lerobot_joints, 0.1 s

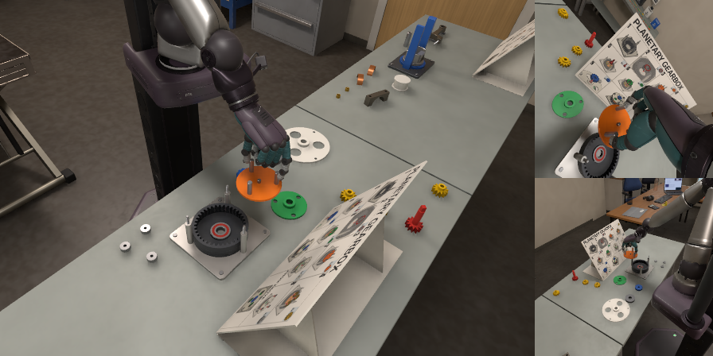R joints 60 25 58 123 -35 10 -5, 484 -21 975, 4 -12 -99, 91 41 -1, 45, tips 16 6 125, 15 87 126, 6 45 63, -10 42 56, -22 41 51. Torso joints 690. Base. Camera 941 -363 1518, -56 43 -71, 56 83 7
{"j1.pos": 60.3, "j2.pos": 24.6, "j3.pos": 58.2, "j4.pos": 123.4, "j5.pos": -35.1, "j6.pos": 9.9, "j7.pos": -5.2, "grip.pos": 47, "thumb_x.pos": 15.5, "thumb_y.pos": 5.9, "thumb_z.pos": 124.6, "index_x.pos": 14.9, "index_y.pos": 87.0, "index_z.pos": 125.5, "middle_x.pos": 6.1, "middle_y.pos": 44.7, "middle_z.pos": 62.8, "ring_x.pos": -10.0, "ring_y.pos": 42.1, "ring_z.pos": 56.3, "little_x.pos": -21.5, "little_y.pos": 41.5, "little_z.pos": 51.4, "t1.pos": 690.2, "forward.pos": 0.0, "left.pos": 0.0, "turn_left.pos": 0.0}

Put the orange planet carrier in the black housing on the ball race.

{"j1.pos": 60.0, "j2.pos": 25.8, "j3.pos": 47.5, "j4.pos": 126.5, "j5.pos": -38.2, "j6.pos": 2.1, "j7.pos": -6.8, "grip.pos": 31, "thumb_x.pos": 16.1, "thumb_y.pos": 22.2, "thumb_z.pos": 123.7, "index_x.pos": 16.0, "index_y.pos": 71.3, "index_z.pos": 124.7, "middle_x.pos": 6.1, "middle_y.pos": 44.7, "middle_z.pos": 62.7, "ring_x.pos": -10.4, "ring_y.pos": 41.6, "ring_z.pos": 56.8, "little_x.pos": -20.9, "little_y.pos": 40.6, "little_z.pos": 52.0, "t1.pos": 690.2, "forward.pos": 0.0, "left.pos": 0.0, "turn_left.pos": 0.0}
